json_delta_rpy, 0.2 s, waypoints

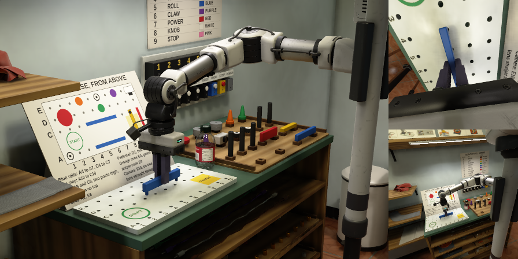R 436 509 51, -1 0 -100, 90 44 -1, 11. Base. Camera -830 1109 568, 85 -46 -27, -48 -88 1

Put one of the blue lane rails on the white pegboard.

{"arm": {"position": {"x": 1.0, "y": 1.8, "z": -2.0}, "grip": 0.00}}
